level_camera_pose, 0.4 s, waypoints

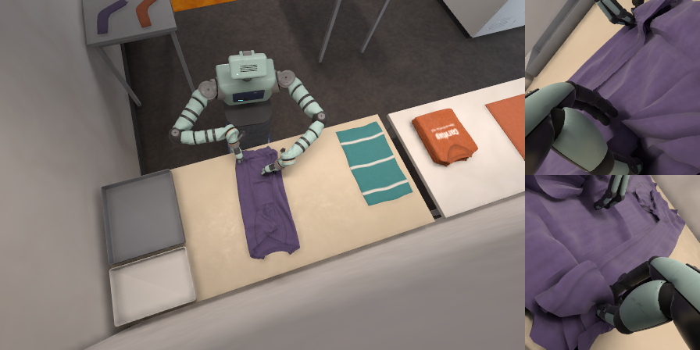R -102 1403 617, -2 100 7, 36 7 -93, 0, tips 15 37 103, 18 50 106, 2 48 105. L 75 1408 531, 0 100 1, 96 0 29, 52, tips 12 -7 105, 18 -72 105, 3 -72 105. Base. Camera 1430, 2 94 34, 100 -3 0
R475851404498600507536507407000t500500500i500500500m500500500 L519852383500600501596500529052t500500500i500500500m500500500 B500500500

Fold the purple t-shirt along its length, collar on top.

Rt502529483i497475487m502488494 L519847383500600500593500537060t500504500i500496500m501497500
